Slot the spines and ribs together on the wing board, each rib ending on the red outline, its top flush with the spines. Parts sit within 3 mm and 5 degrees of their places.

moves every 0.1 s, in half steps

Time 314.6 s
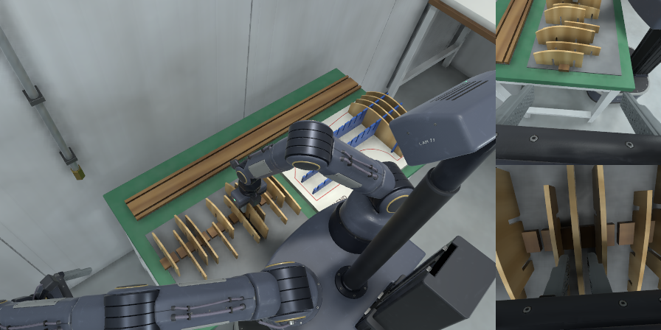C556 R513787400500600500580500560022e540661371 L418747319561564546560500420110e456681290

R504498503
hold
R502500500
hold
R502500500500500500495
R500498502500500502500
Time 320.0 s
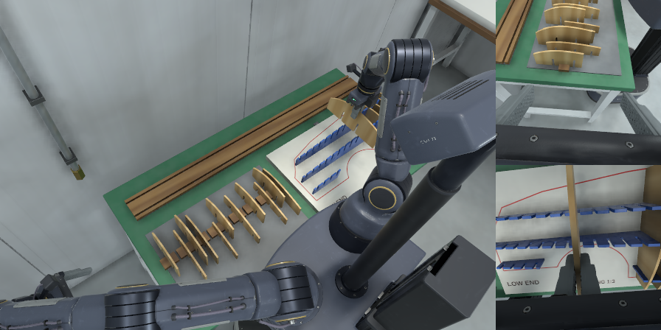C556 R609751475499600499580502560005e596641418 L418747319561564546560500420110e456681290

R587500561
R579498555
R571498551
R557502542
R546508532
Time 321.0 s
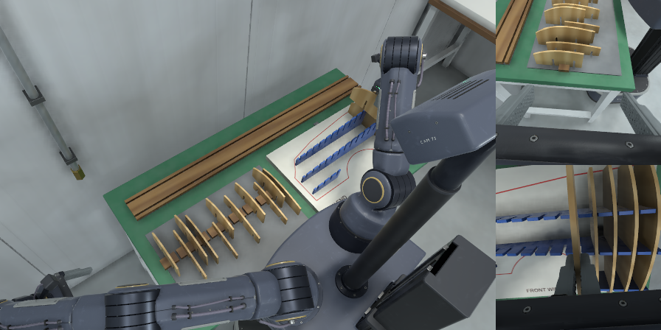C556 R634757492499600499580501560005e602654437 L419747319561564546560500420110e456681290

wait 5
R500498498
hold
hold
R502500498
Re491502502
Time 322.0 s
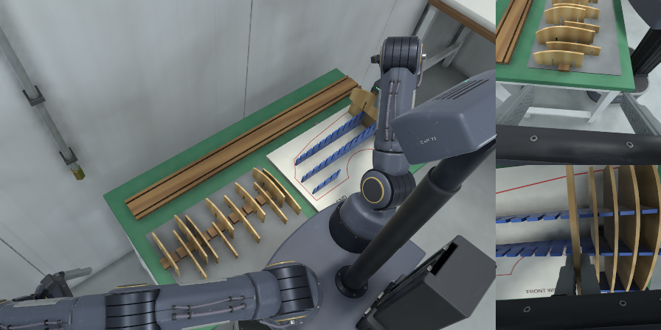C556 R633757492499600499580501560005e602654437 L419747319561564546560500420110e456681290

hold
hold
hold
R503502496500500498500
R503504496500498498500
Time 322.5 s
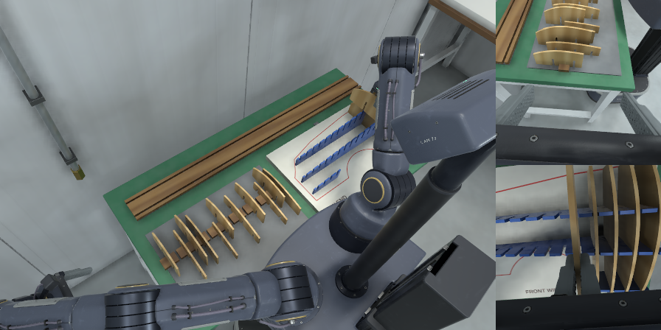C556 R634758492500600500580500560005e601654437 L419747319561564546560500420110e456681290

R502508498
R502510498
R502510498
R504508499
R504508501
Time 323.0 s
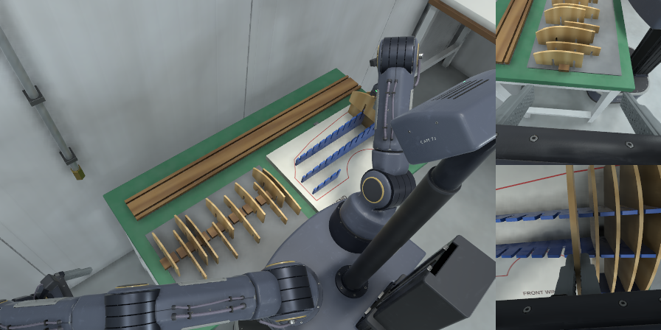C556 R634760492500600499580500560005e601655438 L419747319561564546560500420110e456681290

R502508500
R500510500
R502512498
R502512500
R502510500
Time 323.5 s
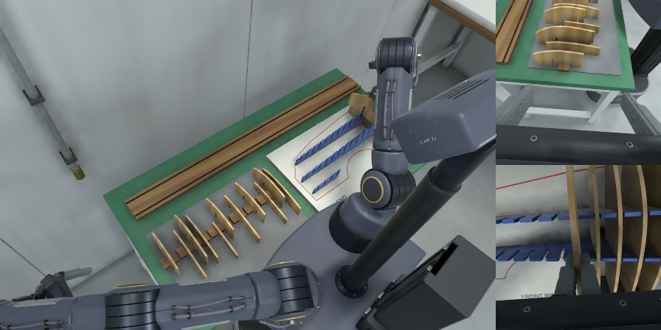C556 R634764492500600499580500560005e601657440 L419747319561564546560500420110e456681290

R502510500
R502510498
R502510498
R502510498
R500510498
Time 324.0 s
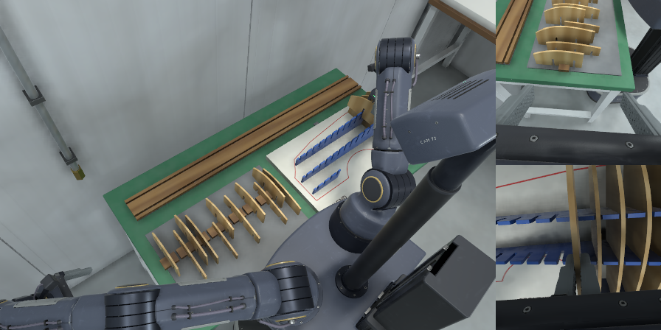C556 R634767492500600499580500560005e601658441 L419747319561564546560500420110e456681290

R500510498
R500510498
R502510500
R502506500
R502504498
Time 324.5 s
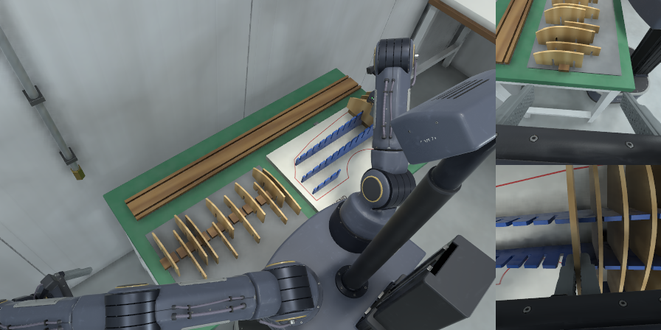C556 R634769492500600499580500560005e602660443 L419747319561564546560500420110e456681290

hold
hold
R500498500
hold
hold
R500500500
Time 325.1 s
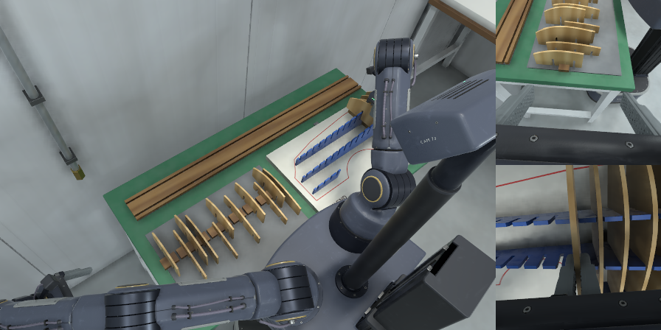C556 R634769492500600499580500560005e602660443 L419747319561564546560500420110e456681290

R498502502502502500500
R500504502
R500508500
R502510498
R502512498
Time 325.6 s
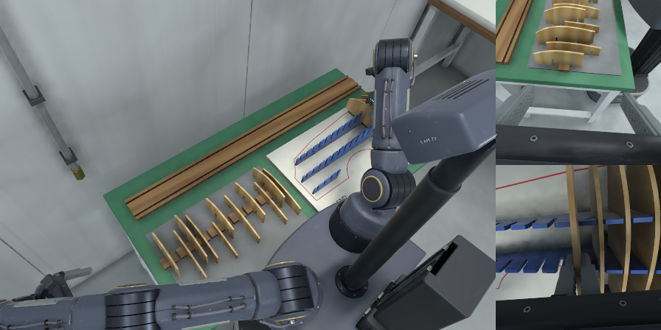C556 R633771493500600500580500560005e602661443 L419747319561564546560500420110e456681290

R502510498
R502508500
R502508500
R502510500
R502510498
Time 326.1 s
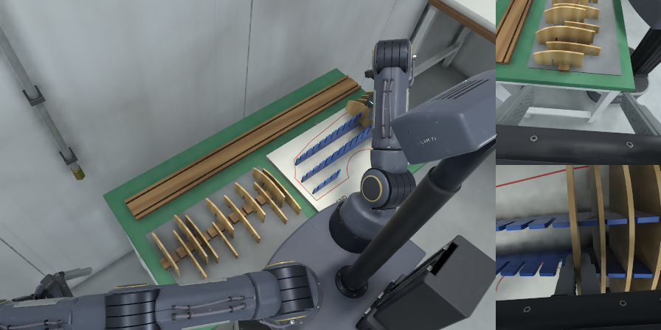C556 R633774493500600500580500560005e602662445 L419747319561564546560500420110e456681290

R502510498
R502510498
R502510500
R500508500
R500508498
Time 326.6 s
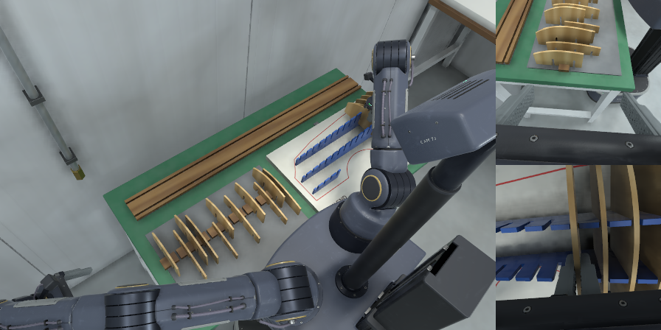C556 R633777493500600500580500560005e602664446 L419747319561564546560500420110e456681290

R500510500
R502510500
R502508500
R500510500
R500510498
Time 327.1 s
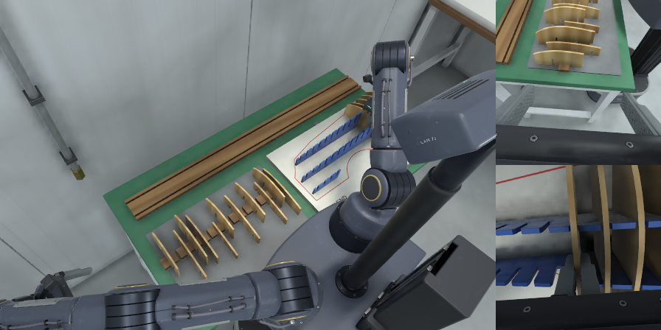C556 R633780493500600500580500560005e602666447 L419747319561564546560500420110e456681290

R500510498
R500506498
R500504498
R500504500
R500504500
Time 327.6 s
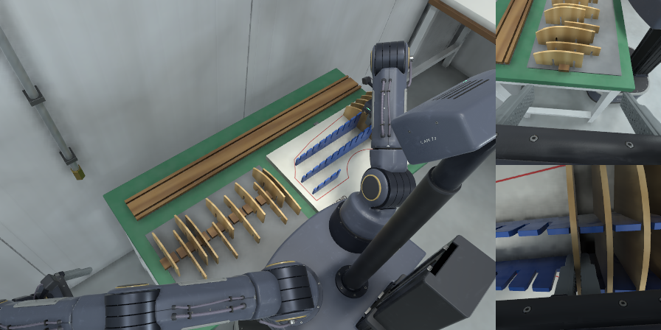C556 R633782492500600500580500560005e602667448 L419747319561564546560500420110e456681290

R502504500
hold
R500502500
R500504500
hold
hold
R502500500
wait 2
